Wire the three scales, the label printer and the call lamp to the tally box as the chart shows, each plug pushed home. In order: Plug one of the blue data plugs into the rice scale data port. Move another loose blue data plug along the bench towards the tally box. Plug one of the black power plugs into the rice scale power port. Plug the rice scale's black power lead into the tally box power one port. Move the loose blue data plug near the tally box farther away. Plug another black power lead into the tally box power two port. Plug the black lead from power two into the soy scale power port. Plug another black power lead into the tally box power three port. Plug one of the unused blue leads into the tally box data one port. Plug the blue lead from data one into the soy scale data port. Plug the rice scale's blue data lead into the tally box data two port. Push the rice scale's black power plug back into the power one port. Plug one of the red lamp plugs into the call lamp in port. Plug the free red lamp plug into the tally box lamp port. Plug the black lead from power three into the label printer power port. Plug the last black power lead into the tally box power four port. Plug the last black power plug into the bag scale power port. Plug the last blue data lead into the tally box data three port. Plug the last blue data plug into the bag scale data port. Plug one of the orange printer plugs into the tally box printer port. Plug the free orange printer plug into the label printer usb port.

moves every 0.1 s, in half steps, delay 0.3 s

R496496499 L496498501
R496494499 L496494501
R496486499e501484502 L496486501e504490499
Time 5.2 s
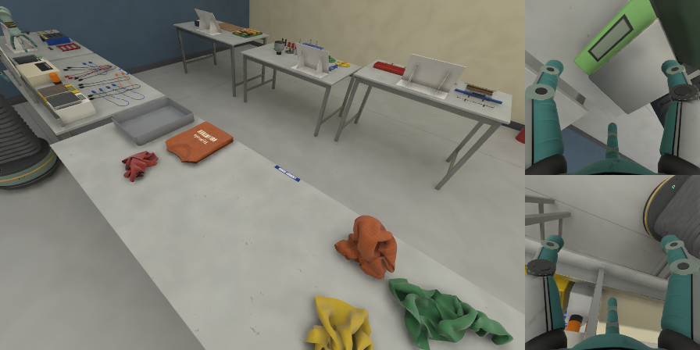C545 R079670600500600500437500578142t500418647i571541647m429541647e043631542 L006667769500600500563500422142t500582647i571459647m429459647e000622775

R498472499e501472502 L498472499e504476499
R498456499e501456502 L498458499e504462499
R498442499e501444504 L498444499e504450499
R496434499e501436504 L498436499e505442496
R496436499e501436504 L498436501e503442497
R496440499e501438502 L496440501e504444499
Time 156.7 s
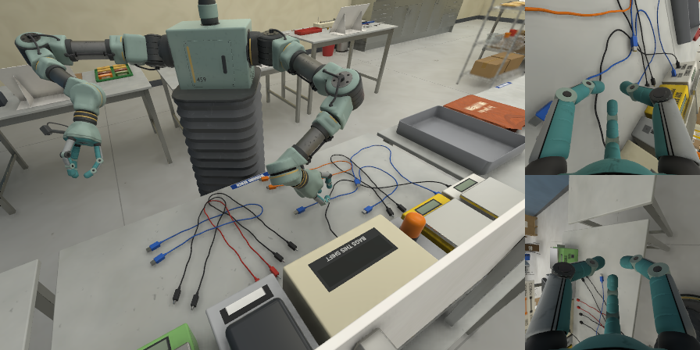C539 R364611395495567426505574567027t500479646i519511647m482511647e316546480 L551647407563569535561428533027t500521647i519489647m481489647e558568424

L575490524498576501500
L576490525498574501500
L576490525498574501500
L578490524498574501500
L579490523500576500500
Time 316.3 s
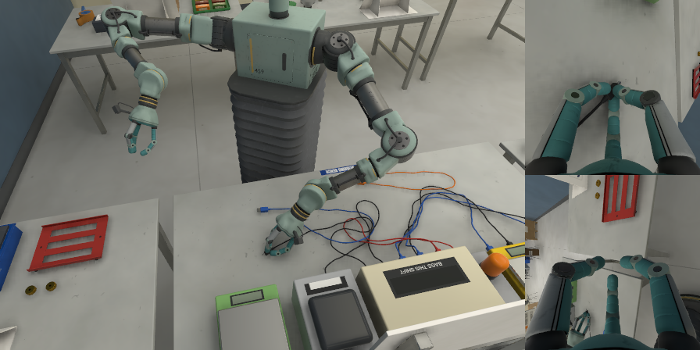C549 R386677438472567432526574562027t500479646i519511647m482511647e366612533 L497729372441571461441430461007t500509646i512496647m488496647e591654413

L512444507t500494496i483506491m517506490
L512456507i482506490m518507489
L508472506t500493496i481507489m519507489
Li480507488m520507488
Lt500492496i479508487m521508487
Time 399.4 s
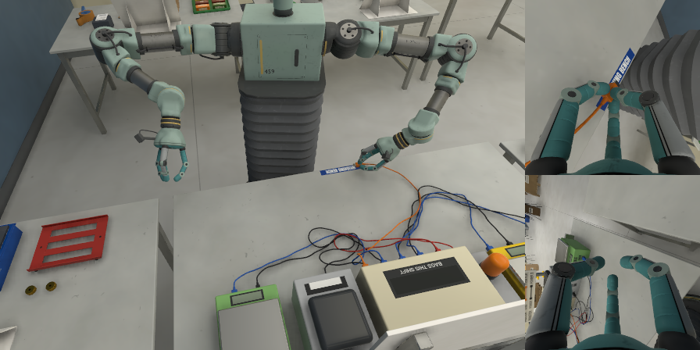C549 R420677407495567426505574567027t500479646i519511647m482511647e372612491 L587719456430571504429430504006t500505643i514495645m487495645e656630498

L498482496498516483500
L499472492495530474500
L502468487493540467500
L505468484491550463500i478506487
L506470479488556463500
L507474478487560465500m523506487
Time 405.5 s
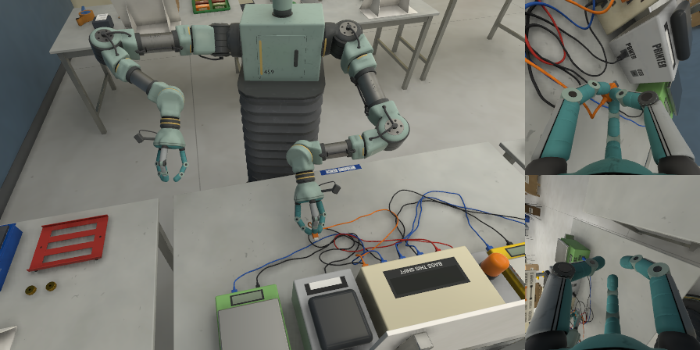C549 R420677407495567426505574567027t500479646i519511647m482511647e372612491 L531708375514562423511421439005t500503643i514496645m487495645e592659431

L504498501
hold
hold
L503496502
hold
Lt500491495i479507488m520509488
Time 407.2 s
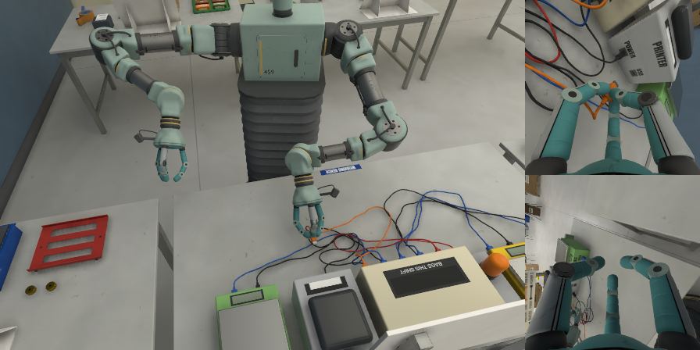C549 R420677407495567426505574567027t500479646i519511647m482511647e372612491 L530710372514562423511421439005t500503643i514495645m486495645e589659431

L475530431
L480528430500500503500
L487524430
L495518441
L501512453499500502500
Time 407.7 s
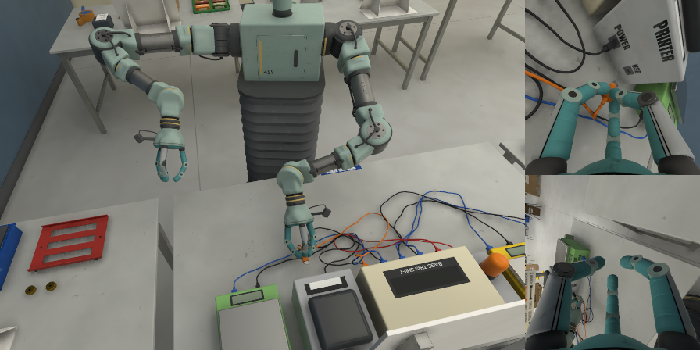C549 R420678407495567426505574567027t500479646i519511647m482511647e372612491 L522716358514561422512421440005t500503643i514495645m486495645e578659428

L503504472
Lt500492495m521508488
L502498497
hold
hold
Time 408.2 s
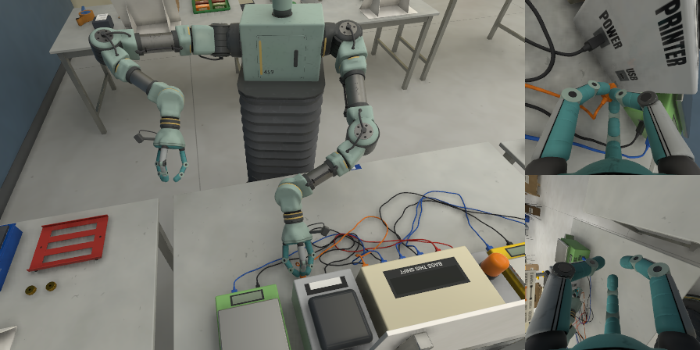C549 R420678407495567426505574567027t500479646i519511647m482511647e372612491 L521720347514562423513421440005t500503643i514495645m486495645e569659428

hold
L505498496496502495500t500489493i475510484m525510484
L504498491494504491500t500488492i474510483m527511483
L507498488i473510482m527511482
L505498486
L507496488
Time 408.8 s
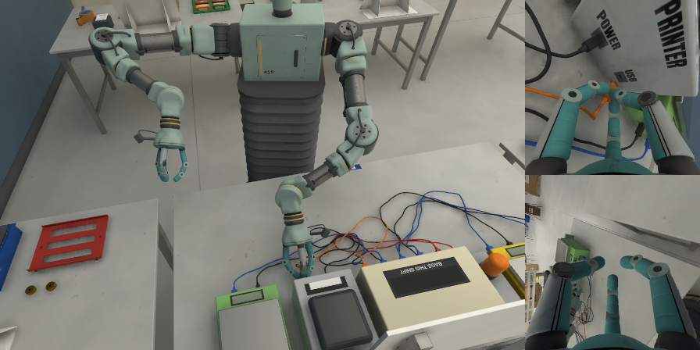C549 R420677407495567426505574567027t500479646i519511647m482511647e372612491 L521721346514561422512421440005t500503643i514495645m487495645e569659428

L506496489
L503496490500502500500m527510482
L503496490
L503496490
L504498488
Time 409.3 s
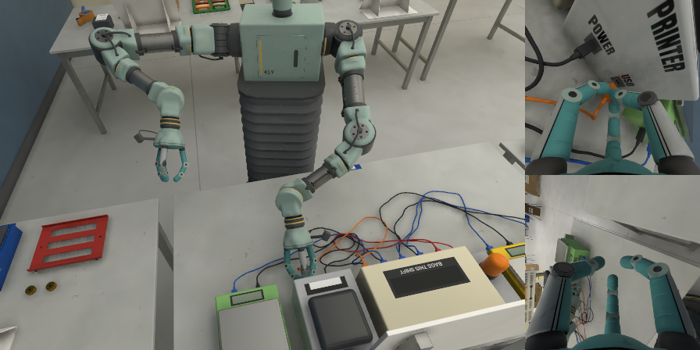C549 R420677407495567426505574567027t500479646i519511647m482511647e372612491 L522721343515559421509419441004t500502642i514495645m487496645e567659428

L505498486
L505498486
L506498485
L508498483
L509500482
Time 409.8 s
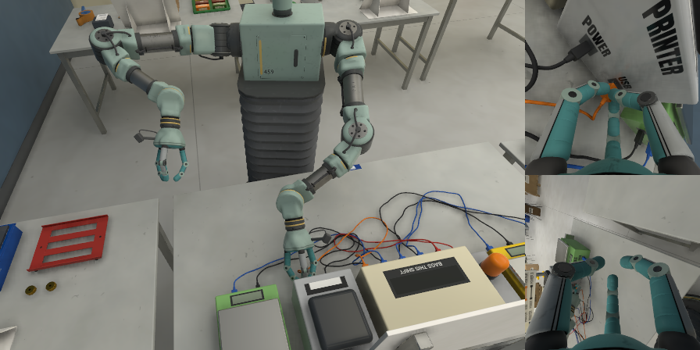C549 R420677407495567426505574567027t500479646i519511647m482511647e372612491 L521721341514559421508420441004t500501642i513495645m487495645e565658427

L508500486
L507498488t500491494
hold
L506498492
L504498498
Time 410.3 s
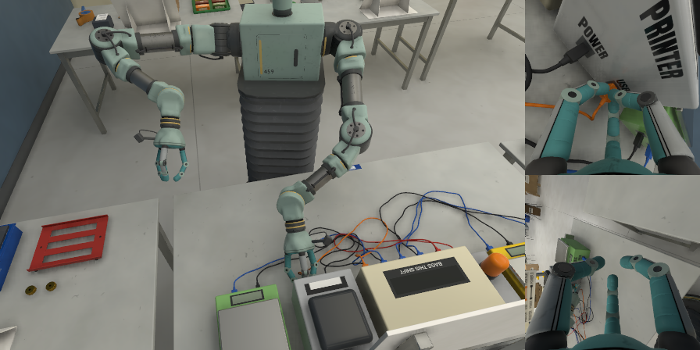C549 R420677407495567426505574567027t500479646i519511647m482511647e372612491 L522721340514560421508420441004t500501641i514494645m487495645e564658427

L504498501
L503498502
hold
L504498501m528511481
hold
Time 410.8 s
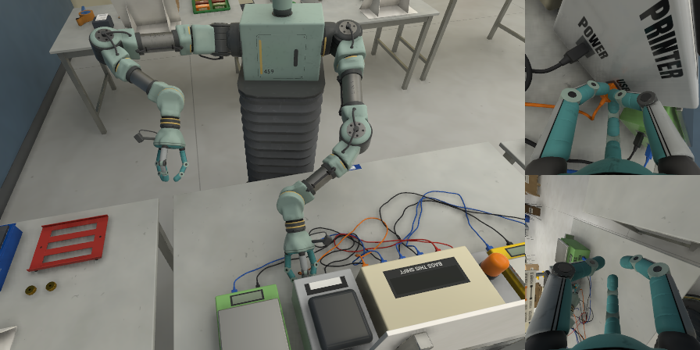C549 R420677407495567426505574567027t500479646i519511647m482511647e372612490 L522721340514560421508420441004t500501641i514494645m487495645e564658427

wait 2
L504498501t500495497i485506492m515506492
L503498502t500499500i499500500m501500500
L502498507t500502500i501499500m499499500
L502496511t500503500i502499500m498499500
L500488523499500502500t500504500i502498500m498498500
L498478536499498504500t500512501i505496500m495496500
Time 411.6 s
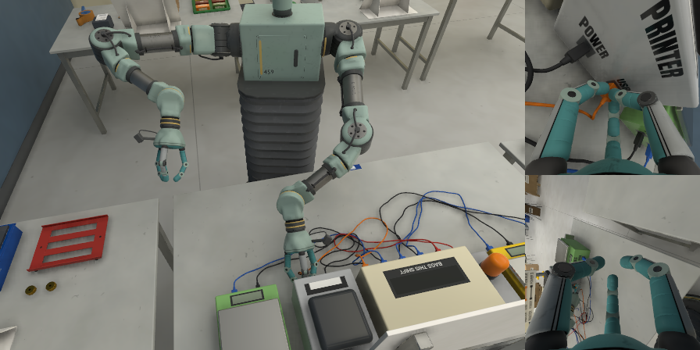C549 R420677407495567426505574567027t500479646i519511647m482511647e372612491 L522721340514559421508419441006t500502642i515494646m486494646e565658427

L499462552t500513503i505495501m495495501
L502450567500494503500t500512504i503497501m497496501e541490499
L516440582502490501500t500507503i499499501m500499501e551486499
L532436594502484501500t500504501
L551440599503480500500m501500500
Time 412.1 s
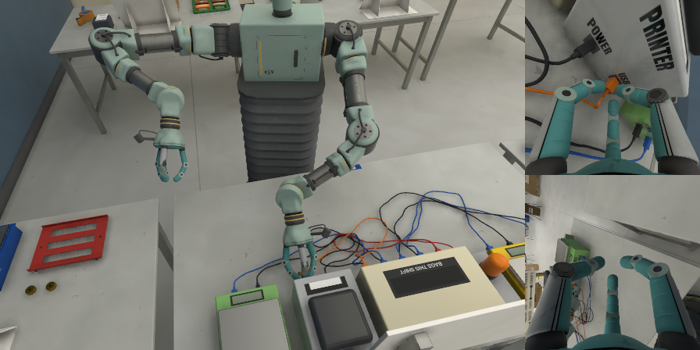C549 R420677407495567426505574567027t500479646i519511647m482511647e372612491 L521718345514559421510419442023t500515644i520490646m481490646e569658427

L569446597503474500500t500502500m501500500
L588456589503472500500
L600462580502468501500
L609470568500468500500
L615476557500468500500
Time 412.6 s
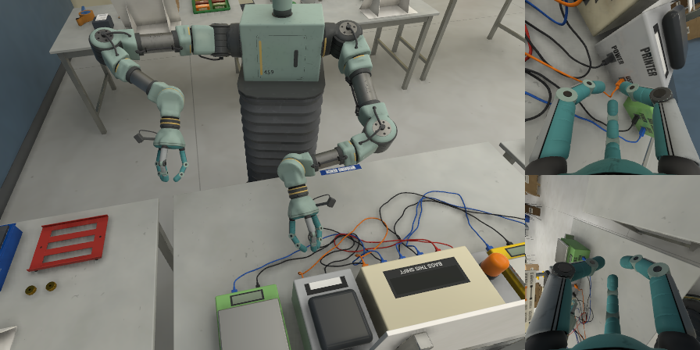C549 R420677407495567426505574567027t500479646i519511647m482511647e372612491 L529707363522560424517420442026t500521646i518490647m481489647e581657428

L626484545501468498500e571504529
L632492537501468498500e577496531
L635498524500468497500
L630502513498470499500
L617506501498474499500
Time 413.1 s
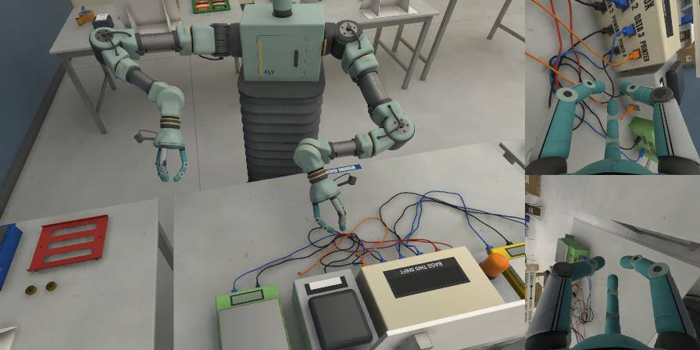C549 R420677407495567426505574567027t500479646i519511647m482511647e372612491 L552702375537561430529421446026t500521646i518490647m481490647e596660434

L602508492500478500500
L580508488500484500500
L560506487500488500500
L536502492
hold
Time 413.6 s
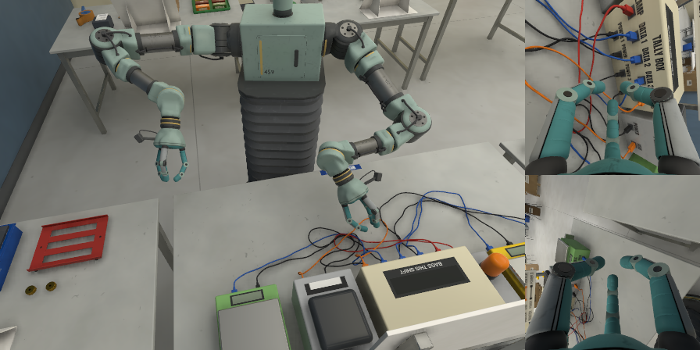C549 R420677407495567426505574567027t500479646i519511647m482511647e372612491 L575703376550560438538420453026t500521646i518490647m481490647e610658440

L507498500
hold
hold
L505480514502512501500
L508464526503526502500
L512450537503540502500
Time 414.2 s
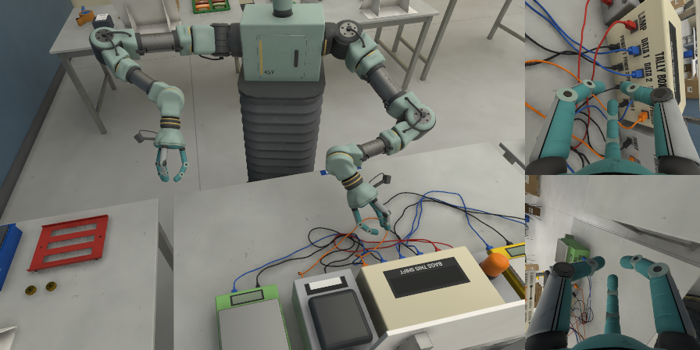C549 R420677407495567426505574567027t500479646i519511647m482511647e372612491 L581704375552560440540420454026t500521646i518490647m481490647e613657441

L515444544503546502500
L515442546506548502500
L515438546506550502500
L513438545506550502500
L515438546506550502500
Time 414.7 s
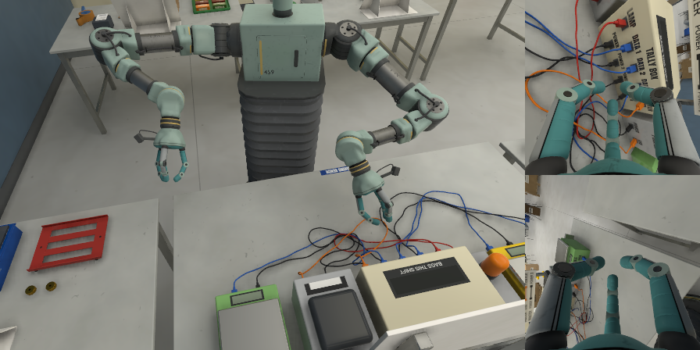C549 R420677407495567426505574567027t500479646i519511647m482511647e372612491 L583697380539562432530422446026t500521646i518490647m481490647e623652446

L515438546506550502500
L515440546504550501500
L515442546504548501500
L512448544504544501500
L509462532502532501500
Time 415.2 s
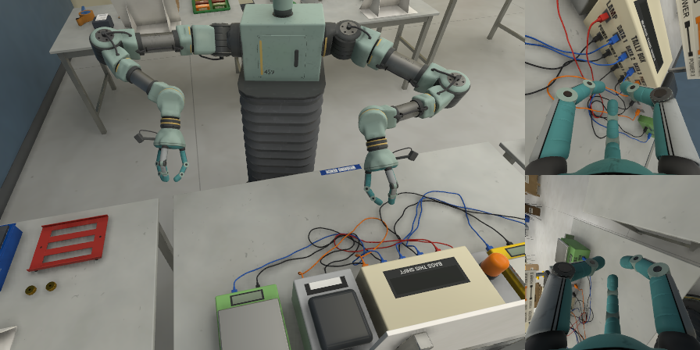C549 R420677407495567426505574567027t500479646i519511647m482511647e372612491 L585685388514566426511425435026t500521646i518490647m481490647e639641460

hold
hold
hold
hold
hold
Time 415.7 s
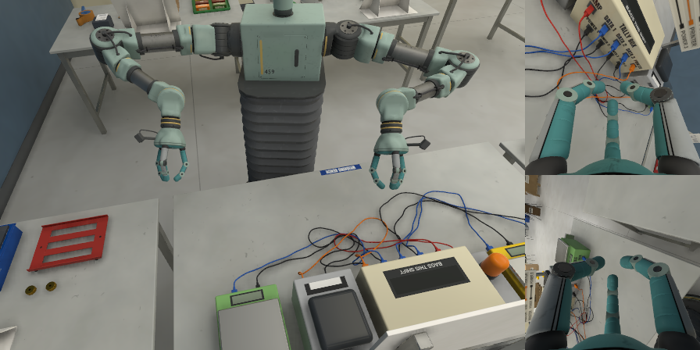C549 R420677407495567426505574567027t500479646i519511647m482511647e372612491 L586678395496567426495426433026t500521646i518490647m482490647e649632474

hold
L499498504
L499498504
hold
L499498504
hold
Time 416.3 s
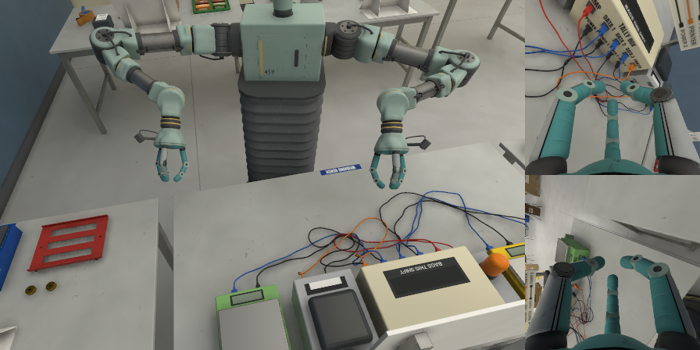C549 R420677407495567426505574567027t500479646i519511647m482511647e372612491 L586677395495567426495426433026t500521646i518490647m482490647e649632475

hold
hold
hold
hold
hold
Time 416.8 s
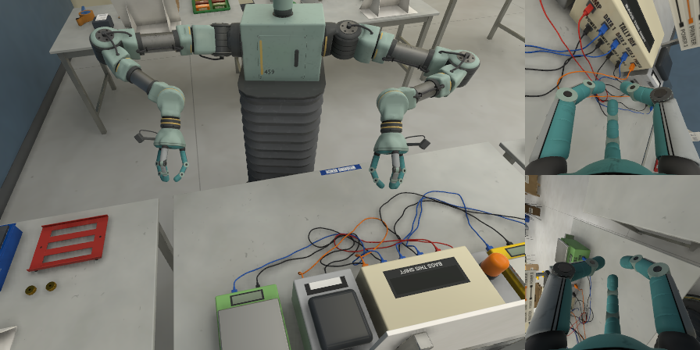C549 R420677407495567426505574567027t500479646i519511647m482511647e372612491 L586678395495567426495426433026t500521646i518490647m482490647e649632475

hold
hold
hold
hold
hold
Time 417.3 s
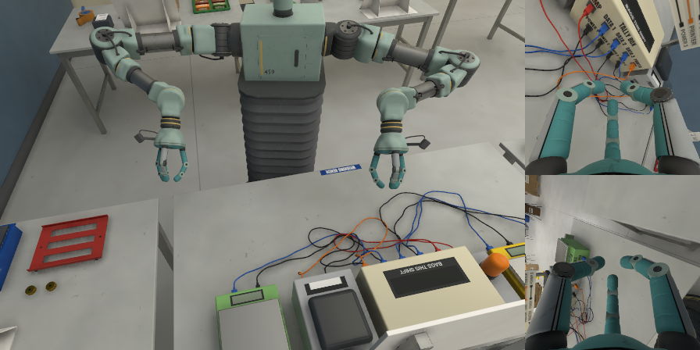C549 R420677407495567426505574567027t500479646i519511647m482511647e372612491 L586678395495567426495426433026t500521646i518490647m482490647e649632475

done
